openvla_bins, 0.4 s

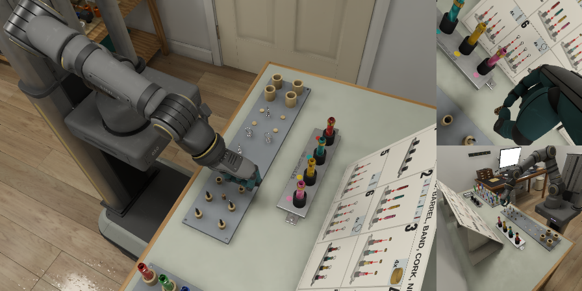R 49 80 782, 11 58 81, 91 27 -31, 0, tips 15 29 91, 16 45 92, 6 38 54. Base. Camera 1636, -12 -58 -80

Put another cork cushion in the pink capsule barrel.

192 117 116 128 128 128 0 128 128 128 128 128 128 128 128 128 128 128 128
